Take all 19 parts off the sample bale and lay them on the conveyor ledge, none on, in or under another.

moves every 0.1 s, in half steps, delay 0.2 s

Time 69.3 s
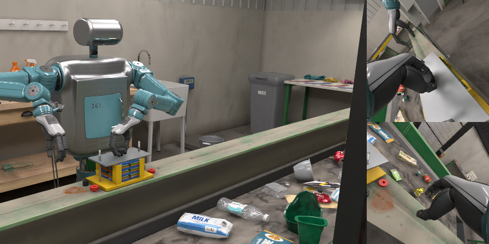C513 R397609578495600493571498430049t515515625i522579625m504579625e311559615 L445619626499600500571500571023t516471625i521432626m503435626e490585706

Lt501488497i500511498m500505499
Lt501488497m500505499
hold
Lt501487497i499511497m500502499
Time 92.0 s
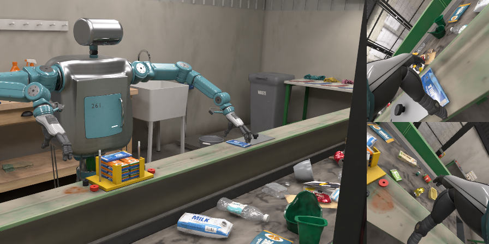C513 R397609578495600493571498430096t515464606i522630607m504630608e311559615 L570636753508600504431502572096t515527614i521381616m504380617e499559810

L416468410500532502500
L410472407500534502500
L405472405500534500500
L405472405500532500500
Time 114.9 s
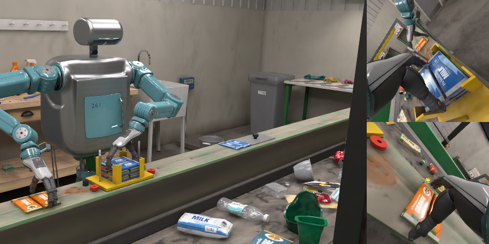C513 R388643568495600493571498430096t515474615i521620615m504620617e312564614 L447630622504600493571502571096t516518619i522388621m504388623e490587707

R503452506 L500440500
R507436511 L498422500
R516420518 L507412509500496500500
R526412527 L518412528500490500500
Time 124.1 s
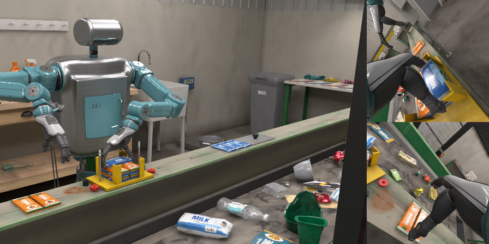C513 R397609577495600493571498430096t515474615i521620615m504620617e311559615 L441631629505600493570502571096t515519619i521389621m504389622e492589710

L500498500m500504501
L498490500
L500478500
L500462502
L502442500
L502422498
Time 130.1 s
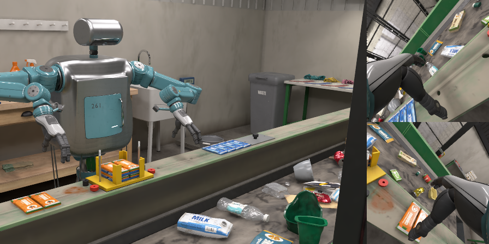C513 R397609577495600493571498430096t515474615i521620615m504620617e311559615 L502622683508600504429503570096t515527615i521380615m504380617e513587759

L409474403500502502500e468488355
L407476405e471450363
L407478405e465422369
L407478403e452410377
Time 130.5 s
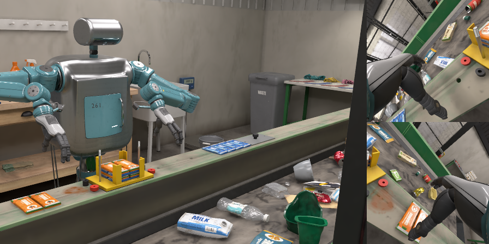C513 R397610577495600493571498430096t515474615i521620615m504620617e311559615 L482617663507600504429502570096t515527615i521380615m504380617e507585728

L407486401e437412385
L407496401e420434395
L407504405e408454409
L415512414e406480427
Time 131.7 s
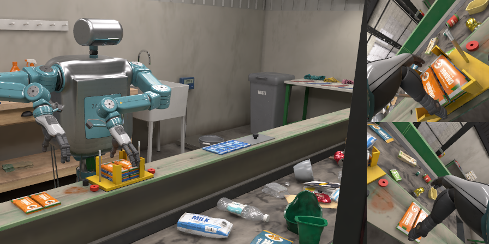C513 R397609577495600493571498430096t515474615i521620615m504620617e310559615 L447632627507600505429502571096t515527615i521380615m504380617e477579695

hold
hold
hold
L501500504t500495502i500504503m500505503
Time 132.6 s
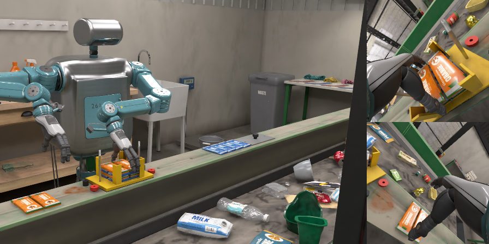C513 R397609577495600493571498430096t515474615i521620615m504620617e310559615 L447634628507600504429502571096t515521618i521384618m504385620e478581696

Lt500502499i500499500m500505503
Lt500499500i500501500m500501500
Lt500495502i500503501m500501499
Lt500492503i500505502
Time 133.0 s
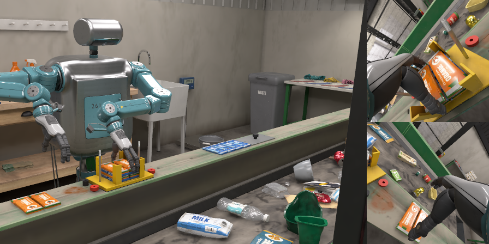C513 R397609577495600493571498430096t515474615i521620615m504620617e311559615 L447634628507600504429502571096t515522617i521387620m504389623e478581696

Lm500502500
Li500505502m500504501
Li500506502
L500498500t499497501
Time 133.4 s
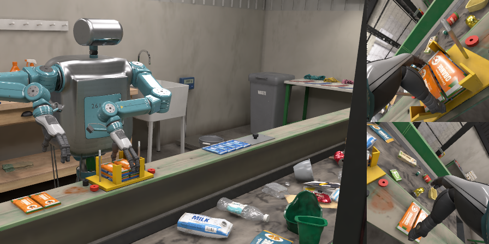C513 R397609577495600493571498430096t515474615i521620615m504620617e311559615 L447634628507600504429502571096t515518619i521387620m504388622e478581696

L500492498
L500478498
L500462498
L500442500
L502424500e507456493
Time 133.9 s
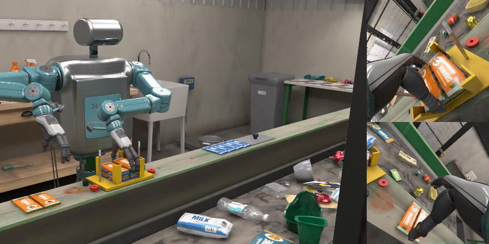C513 R397609577495600493571498430096t515474615i521620615m504620617e311559615 L447631628507600505429502571096t515519619i521388620m504388622e478579695

R507500509 L504410501e513426492
R521502524 L509406507e520402497
R539506539 L530422528e538404515
R553508554 L560452559e568438544
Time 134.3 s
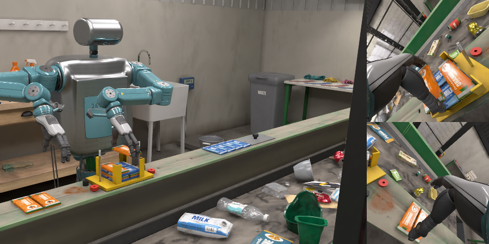C513 R399610580495600493571498430096t515474615i521620615m504620617e312560614 L448612628507600504429502571096t515519619i521388620m504388622e481565694

R565512564 L583482582e587476568
R571512570e568526461 L591502595e594500587
R574510573 L591516597e589508600
R579508579 L589530598e580514607
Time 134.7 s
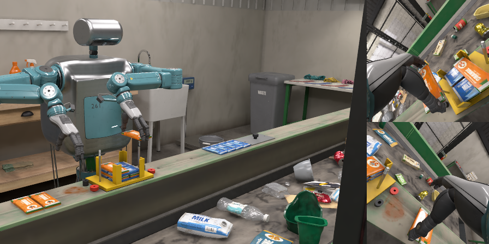C513 R410612590495600493571498430096t515474615i521620615m504620617e323565607 L461606641507600504429502571096t515519619i521388620m504388622e498557707

R583506586 L589540596e571520614
R588502590 L586546592e557524616
R587504586 L586546588e546522621
R580516579 L585546586e534528627
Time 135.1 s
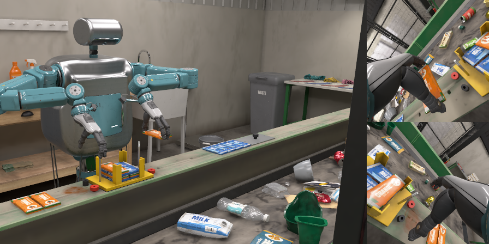C513 R427613607495600493571498429096t515474615i521620615m504620617e347572600 L479612661507600504429502571096t515519619i521388620m504388622e513561730

R562534559 L585546586
R535554534 L585548586
R512566513 L584546588
R500570502 L582548588
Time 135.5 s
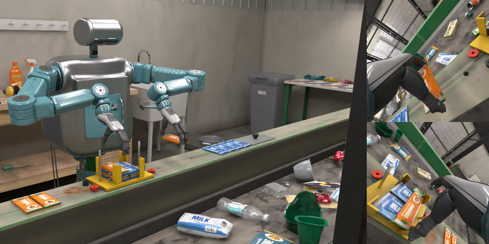C513 R442618621495600492571498429096t515474615i521620615m504620617e367579601 L498622679507600504429502571096t515519619i521388620m504388622e518566758

R496564499 L584548588e477498620
R496550499 L585548586e471492606
R498532498 L576544577
L563544567
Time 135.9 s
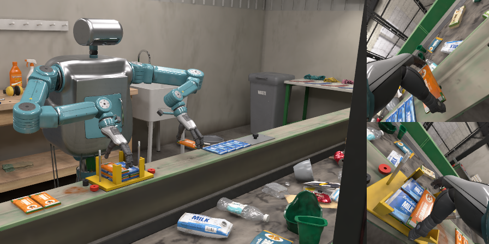C513 R442633622495600493571498430096t515474615i521620615m504620617e365585603 L518633699507600504429502571096t515519619i521388620m504388622e514566784

L547542551
L532538532
L521530520
L511520511
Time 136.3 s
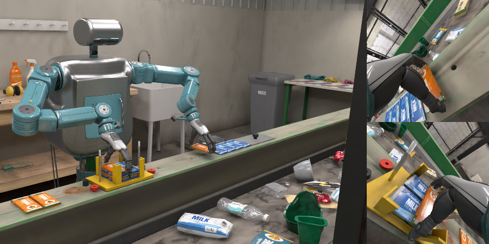C513 R442634622495600493571498430096t515474615i521620615m504620617e365585603 L528641710507600505429502571096t515519619i521388620m504388622e510567794

L507510505
Lt500498500
hold
hold
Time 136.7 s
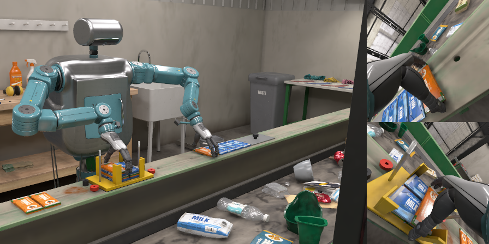C513 R442634622495600493571498430096t515474615i521620615m504620617e365585603 L530645712507600504429502571096t515519619i521388620m504388622e510567794

R500498500t500504502i500496503m500495503 Lt500499501i500502501m500502501
R502496502t500505503 Lt500500501i500499500m500499500
Rt500505503i500495504m500495504 Lt500501500i500499499m500499499
Ri500495503m500495503 Lt499501499i500498499m500498498
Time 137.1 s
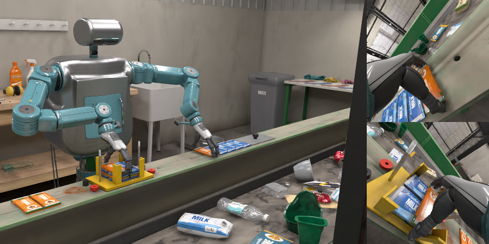C513 R442634622495600493571498430096t515475616i521618617m504618618e365585603 L530645712507600505429502571096t515520619i521388620m504389623e510567794

Rt500502501i500494503m500495503 Lt500502498i500498498m500498498
Ri500494504m500495503 Lt504503498i500497498m500497498
Rt500498499i500499500m500495503 Lt499505497i500495496m500493496
Rt500500499i500499500m501500500 Li500496497
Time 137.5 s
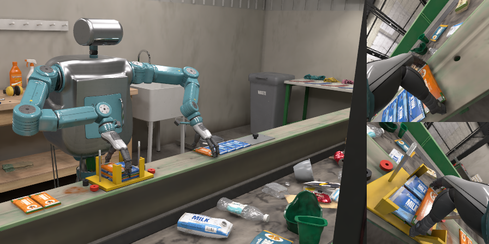C513 R442634622495600493571498430096t515478618i521613621m504612622e365585603 L530645712507600505429502571096t516522617i521385618m504386620e510567794

Rt500505502i500496501m500500499 Lt498503498i500497498m500496497
Rt500509503i500496500m500499499 Lt500501499
Li500499500
Rt500506502
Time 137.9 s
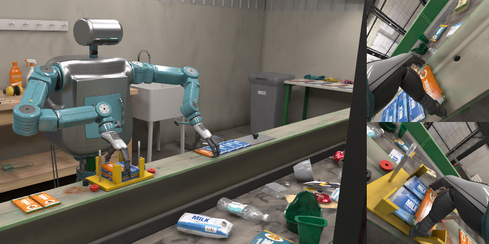C513 R442634622496600492571498430096t515478617i521612622m504611623e365585603 L530645712507600505429502571096t515526615i521381616m504380617e510567794

Rt499503501i500495502m500497501
R500498500m500496501 L500498500
R500494500 L500490500
R500486500 L498478498
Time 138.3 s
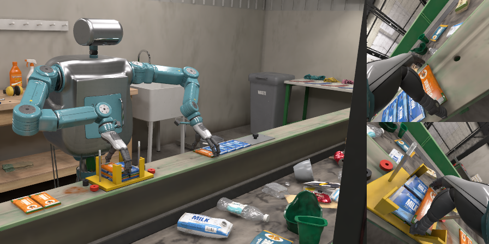C513 R442634622495600493571498430096t516482619i521613620m504612622e365585603 L530645712507600505429502571096t515526615i521380616m504380616e510567794

R498470498 L491466493
R498452498 L482458486500502500500
R500430500 L468452470500510500500
R500410498 L452448452500520500500
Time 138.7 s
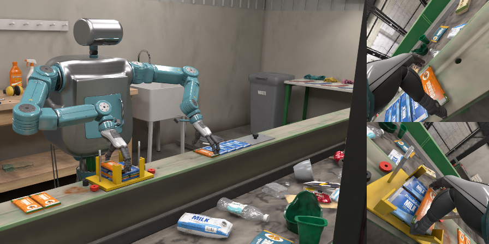C513 R442629622495600493571498430096t515481619i521613621m504611622e365582602 L529639711507600504429502571096t515526615i521380616m504380616e509566795

R493402491500500500500 L435446434500534500500e519490461
R479408478 L423448421500542500500e525484446
R454440451 L419450416500546500500
R428478422 L420454413500546500500
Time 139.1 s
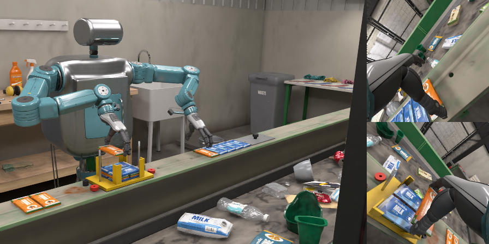C513 R441611621496600493571498430096t515481619i521612621m504611622e365573600 L518628700508600503443502582096t515526615i521380616m504380616e513563787

R410508407 L420454413500548500500
R406526407 L420452413500548500500e519476413
R419556418 L420452413500546502500e515472407
R433588432 L419452414500546502500e508472404
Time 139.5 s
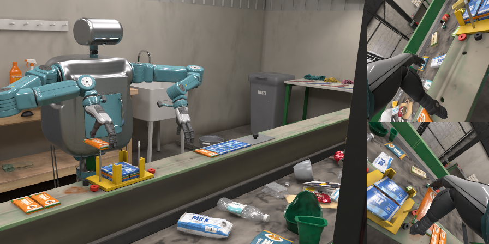C513 R425607605496600493571498429096t515481619i521612621m504611622e337568602 L501618682509600500474502597096t515526615i521380616m504380616e518560770

R445608445 L417454414498546500500e500474403
R450614454 L414458412498548500500e491474398
R457602461 L414470410500548500500e482480391
R465584466 L414482408500546500500e477490394
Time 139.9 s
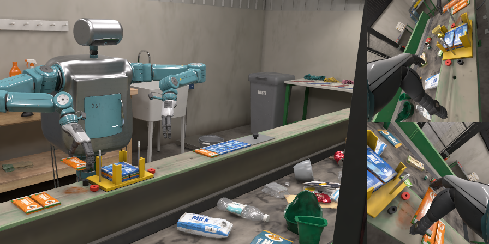C513 R410629590495600493571498430096t515481619i521612621m504611622e322569608 L481608661508600497513502599096t515526615i521380616m504380616e518554749

R472560471 L414494410498546502500e466500393
R479542478 L414502410498546502500
R486526488 L416502406498546500500
R495514493 L418506406498546500500
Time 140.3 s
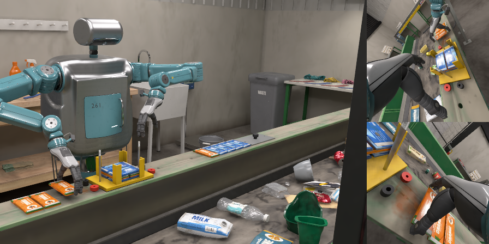C513 R404642584495600493571498430096t515481619i521612621m504611622e320570610 L465605645507600495542501591096t515526615i521380616m504380616e511553726

R499506496 L429522418498540500500
L448540438498530500500
R500500502 L475556465498516500500
Rt499502500m500496501 L496566484e486536488
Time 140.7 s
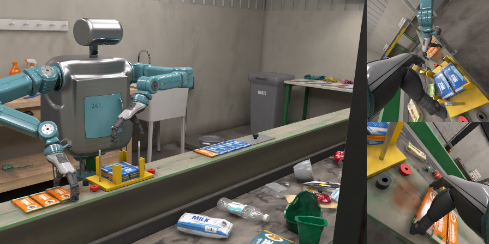C513 R403645583495600493571498429096t515481619i521612621m504611622e320570610 L448608626505600494567502574096t515526615i521380616m504380616e498560707

L503572494e494534497
L502574498e494538501
L502572498e492540499
L504568498e490538499
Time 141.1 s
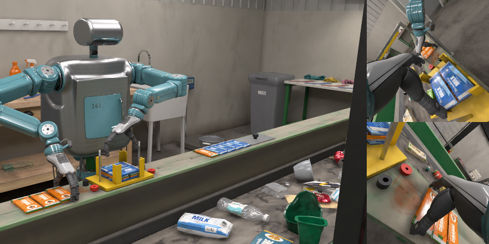C513 R403645583495600493571498429096t515481618i521612621m504611622e319570610 L446622623504600493570502571096t515526615i521380616m504380616e495568705

L506556497
L506540499
L504520499
L500506500
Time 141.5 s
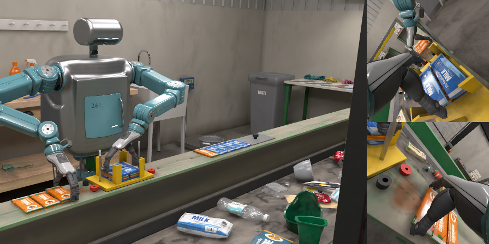C513 R403645583495600493571498429096t515481618i521612621m504611623e320570610 L447635622504600493570502571096t515526615i521380616m504380616e493575705

hold
L500500500
hold
Rt500501501i500498501m500498501 L500500500t500496503i500506504m500504504
Rt501500500i500500501m500500501 L498500502t500495503
Rt498499499i500501499m500501499 Li500506504m500505504
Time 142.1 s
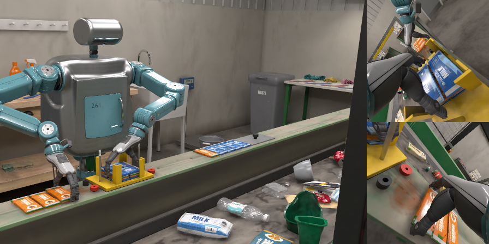C513 R403645583495600493571498429096t515481618i521612621m504611623e320570610 L447637622504600493570502571096t515526615i521380616m504380617e493575705

Rt501498499i500501499m500502498 Li500506503m500506503
Rt501498499i500502498m500502498 L500500500i500505503m500507503
Rt501497499i500503498m500503498 Lt500501500i500501500m500506503
Rt499494496i500507495m500507495 Lt500503498m500505503
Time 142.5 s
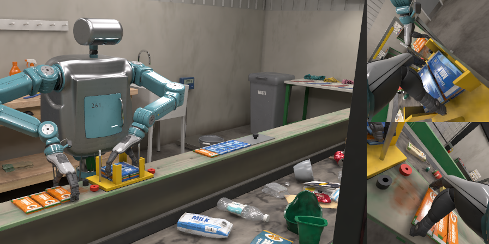C513 R403645583495600493571498429096t515478617i521614620m504613621e320570610 L447637622504600493570502571096t515522617i521387620m504387622e493575705

Rt499496498i500505496 Lt500498501i500502501m500499500
Rt500498499m500505497 Lt500493502i500505502m500500499
Lt500492504i500506503m500502499
Lt500494502i500506502m500504500
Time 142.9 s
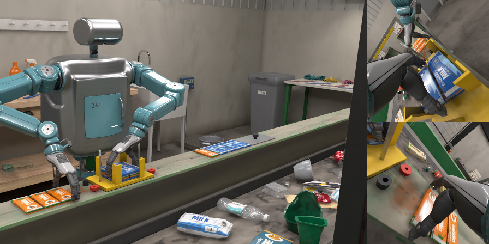C513 R403645583495600493571498429096t515473615i521619616m504619617e320570610 L447637622504600492570502571096t515523617i521388621m504389623e493575705

hold
hold
R500490500 L500494500t499497501m500504501
R500480500 L500486498
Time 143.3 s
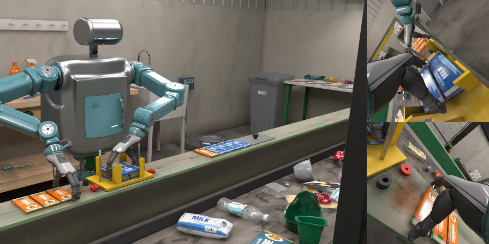C513 R403645583495600493571498429096t515474615i521620615m504620617e320570610 L447637622504600493570502571096t516520619i521389621m504389622e493575705

R500468500 L498470498
R500458500 L498454498
R496442499 L500434500
R493428495 L500418502e512450502
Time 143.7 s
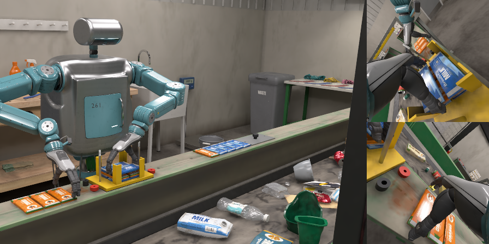C513 R403640583496600492571498429096t515474615i521620615m504620617e318568610 L447633622504600493570502571096t515520618i521389621m504390623e494572705

R486414486 L500408502e510444501
R481406478 L505410507502498500500e511446505
R479414478 L526422529502486500500
R482430482 L547440555500470500500
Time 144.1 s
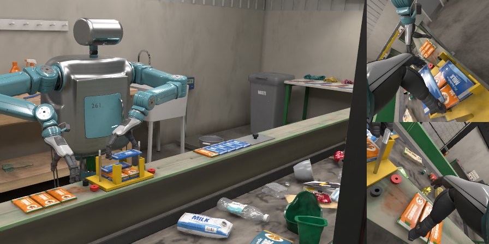C513 R400621580496600492571498429096t515474615i521620615m504620617e313562613 L447613623505600493570502571096t515520618i521389621m504390623e496562705

R489448489 L568470576500458500500
R493464493 L580496589500450500500
R495484495 L582506594500446502500e555480604
L579506597502446502500
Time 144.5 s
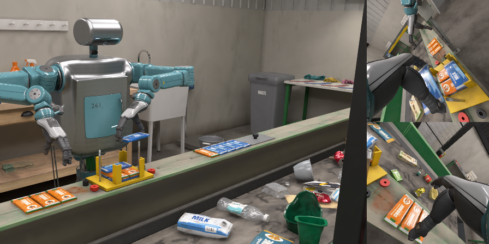C513 R398610578496600492571498430096t515474615i521620615m504620617e311559615 L458605635507600494552502586096t515520618i521389621m504390623e508554721

R500500500 L579512595502446500500
L578522593502446500500
L578538589502446500500
L577552583502446500500
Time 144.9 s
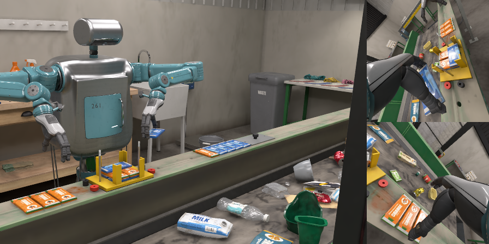C513 R397609578496600493571498429096t515474615i521620615m504620617e310559615 L477608657508600496510503599096t515520618i521389621m504390623e517553743

L575560581502446500500e506532578
L573562582502446500500e502530576
L573566582502446500500e497532575
L575568581500448500500e491534572
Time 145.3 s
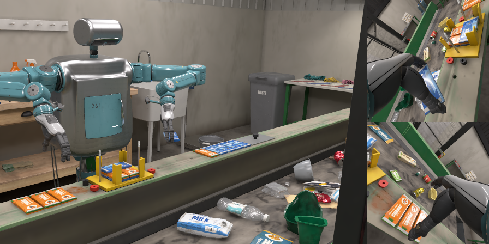C513 R397609578496600493571498429096t515474615i521620615m504620617e311559615 L492618673508600500475502597096t515520618i521389621m504390623e519560761

L575564579500450500500e488528568
L572560578502452500500e487522560
L563554565502462500500e488516546
L551550550502474498500
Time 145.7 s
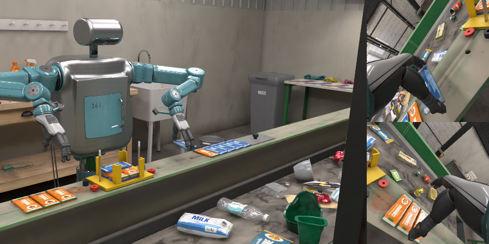C513 R397609578495600493571498429096t515474615i521620615m504620617e311559615 L507632690507600503441502581096t515520618i521389621m504390623e517566776

L537542534500488498500
L525534523
L514524514
L507516507
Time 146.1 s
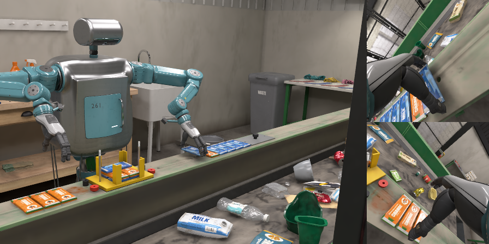C513 R397609578495600493571498429096t515474615i521620615m504620617e311559615 L518642700507600504429502571096t515520618i521389621m504390623e515569782

hold
L502502500
hold
hold
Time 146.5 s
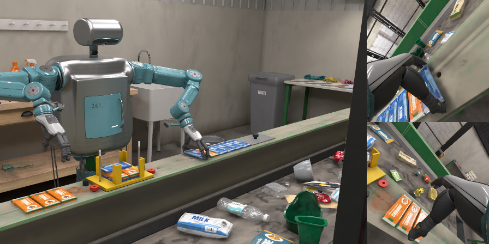C513 R397609578495600493571498429096t515474615i521620615m504620617e311559615 L519644701507600504429502571096t515520618i521389621m504390623e514569783

hold
Lt500499500i499502501m500502500
L500498500t500501500i500500501m500500501
Lt500501499i500499499m500499499
Lt497501500i500499499m500498499
L500498500t500502499i500498498m500498498
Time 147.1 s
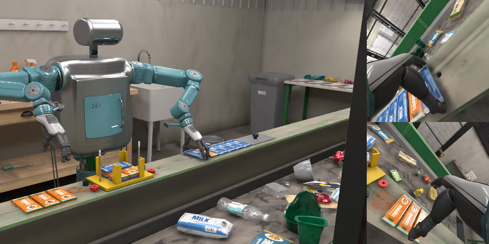C513 R397609578495600493571498429096t515474615i521620615m504620617e311559615 L519644701507600504429502571096t515521618i521388621m504389623e514569783

L500494500t500503499i500497498m500497498
L500490500t502506495i500494495m500493495
L498484498t498503497i500495496
L493472493i500496497
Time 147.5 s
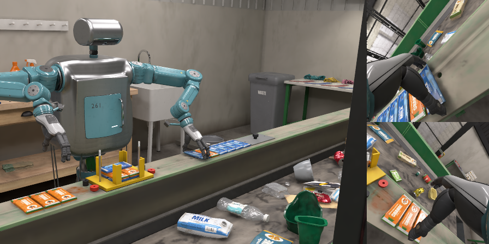C513 R397609578495600493571498429096t515474615i521620615m504620617e311559615 L519643701507600504429502571096t515525616i521385618m504385620e514569783

L486460486500502500500t500499500m500498499
L470450470500510500500t502500500
L452446454500522500500m500499500
L434444438500536500500e516476452
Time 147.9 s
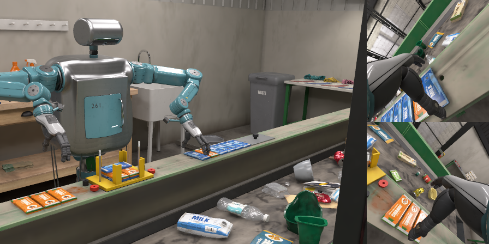C513 R397609578495600493571498429096t515474615i521620615m504620617e311559615 L517637699507600504430502572096t514526615i521381615m504380617e515567781

L426442427502548500500
L421442419502552500500
L421442417500552502500
L423442419500554502500
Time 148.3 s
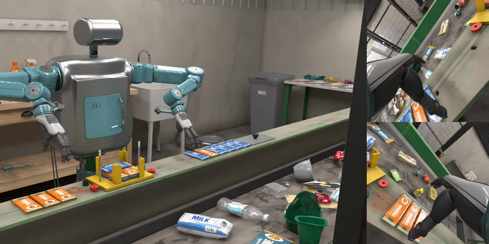C513 R397609578495600493571498429096t515474615i521620615m504620617e311559615 L503625685509600502453502588096t515526615i521381615m504380617e518562769

L425440421500554500500e500462421
L421444419498552500500e496460418
L417450416498552502500
L413466414500554502500
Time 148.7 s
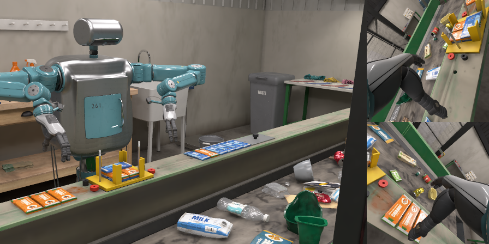C513 R397609578495600493571498429096t515474615i521620615m504620617e311559615 L486612668509600499490502600096t515526615i521381615m504380617e518555752

L409480415500554500500
L407492417498552500500e467494401
L407498417498552500500
L407500417498552500500
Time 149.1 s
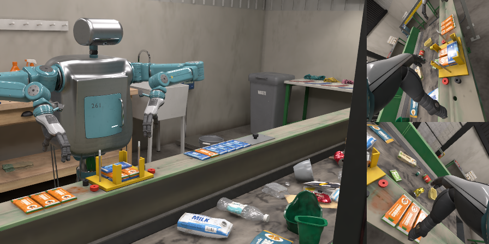C513 R397609578495600493571498429096t515474615i521620615m504620617e311559615 L467606650508600497529501596096t515526615i521381615m504380617e513552730

L407504421498550502500
L421520433498544502500
L441538449498534500500
L466556472498520498500
